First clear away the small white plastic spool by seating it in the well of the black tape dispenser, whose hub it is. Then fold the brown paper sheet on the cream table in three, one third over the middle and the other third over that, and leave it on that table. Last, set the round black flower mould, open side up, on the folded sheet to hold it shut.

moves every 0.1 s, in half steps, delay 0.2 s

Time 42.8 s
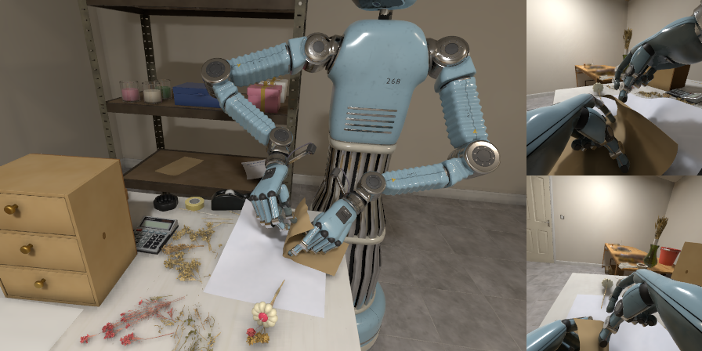C525 R520603392542586472451495413022t517540627i523587621m507569581r491563572l480561562e469530482 L531621406442576529547501588047t516461627i516362628m507431581r491438572l479439562e648571434

R506522492e507518491 Lt499501500
hold
hold
R500500500 Li499501501
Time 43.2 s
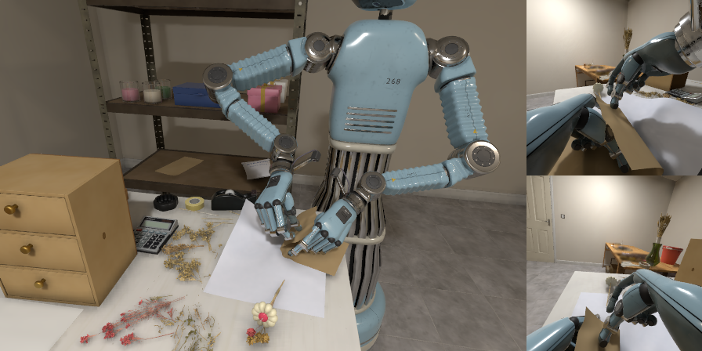C525 R522606391542587472451495413022t517540627i523587621m507569581r491563572l480561562e471533480 L531621405442576529547501588048t516461627i516362628m507431581r491438572l479439562e648571434

hold
hold
R495510498 Li499501500
R489518498
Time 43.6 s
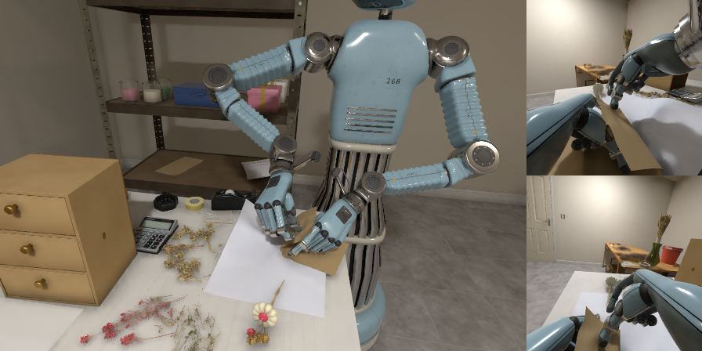C525 R521606391542587472451495413022t517540627i523587621m507569581r491563572l480561562e471533480 L531621405442576529547501588048t516461627i516362628m507431581r491438572l479439562e648571434

R484522497 Lt499500499
R484520497
R487520498
R487522498
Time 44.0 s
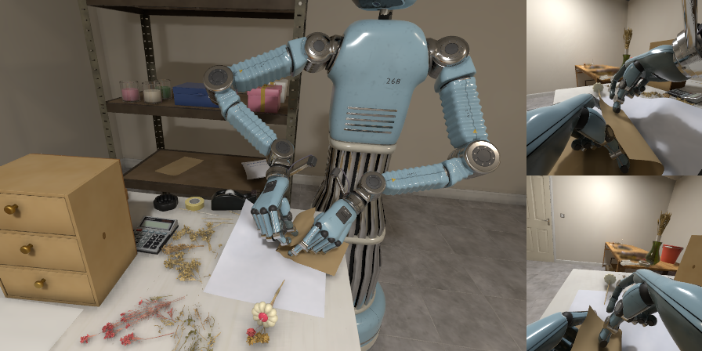C525 R519610390542587472451495413022t517540627i523587621m507569581r491563572l480561562e471535480 L531621406442576529547501588047t516460627i516362627m507431581r491438572l479439562e648571434

R487522498
R489520499
R494512500
R497504499 Li500501501
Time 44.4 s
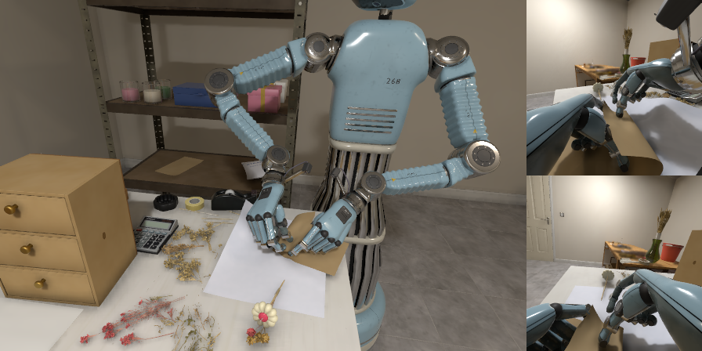C525 R516615390542587472452495413022t517540627i523587621m507569581r491563572l480561562e472537481 L531621406443576529547501588047t516460627i516362627m507431581r491438572l479439562e648571434

hold
hold
R500506500 L508500497t499502499
R498512501 L514490493
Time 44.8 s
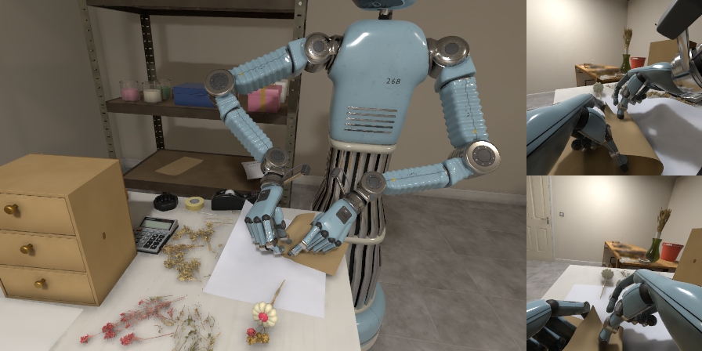C525 R516615390542587472451495413022t517540627i523587621m507569581r491563572l480561562e472537481 L531621406443576529547501589047t516460627i517361627m507431581r491438572l479439562e648571434

R498514501 L527480486i499502500
R500512500 L538474481t500501500i500500499
R500514500 L552474472
R498514501 L557476470e552464480
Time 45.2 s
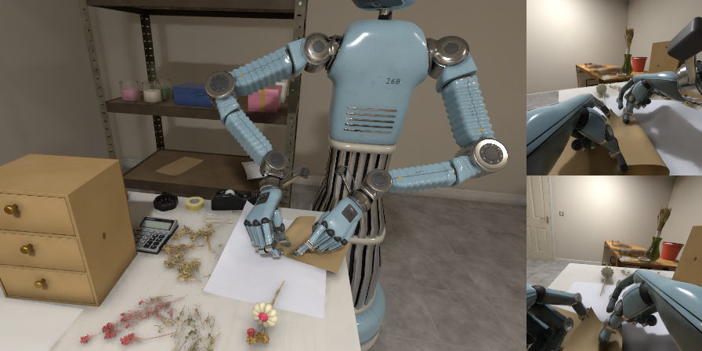C525 R515618390542587472451495413022t517540627i523587621m507569581r491563572l480561562e473539481 L538617402443577530546500589046t516460627i516363628m507431581r491438572l479439562e654568431

L538484481i500499500e535474486
L513494494e511490494
Le501498497
R500500500
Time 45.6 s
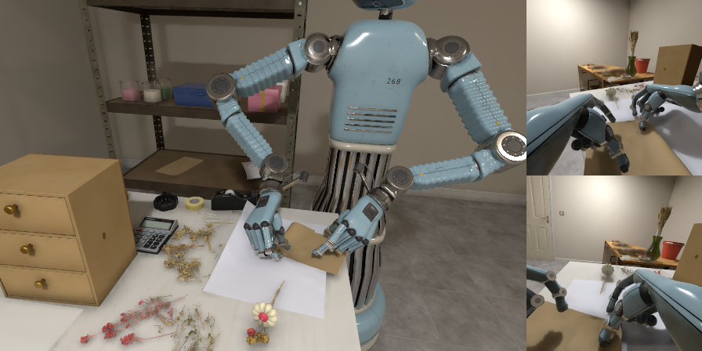C525 R515620390542586472451495413022t517540627i523587621m507569581r491563572l480561562e473540481 L544614399443577530546500589047t516460627i516362627m507431581r491438572l479439562e661563429

hold
hold
hold
hold
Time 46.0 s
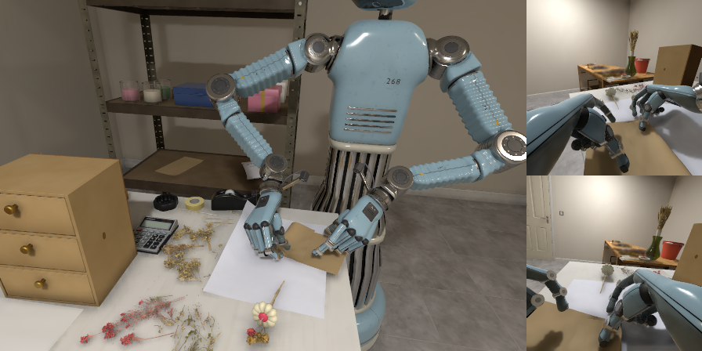C525 R515620390542587472451495413022t517540627i523587621m507569581r491563572l480561562e473540481 L544614399443577530546500589047t516460627i516362627m507431581r491438572l479439562e661562428

L481502513
L462504526
L455508530
L460510526
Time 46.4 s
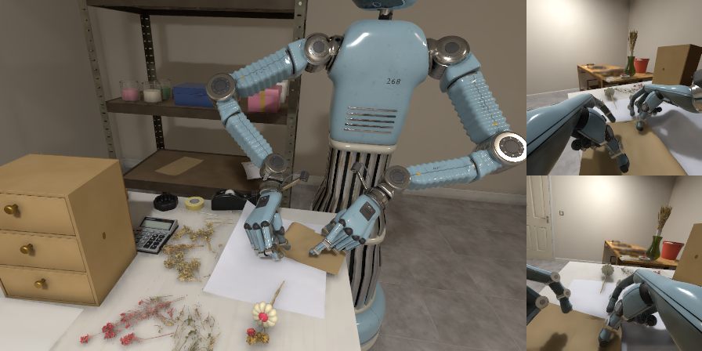C525 R515620390542587472451495413022t517540627i523587621m507569581r491563572l480561562e473540481 L540615401443577530547500589047t516460627i516362627m507431581r491438572l479439562e658565429

L474518517
L486524509e482512510
L495528504e489510510
L497526503e491510511
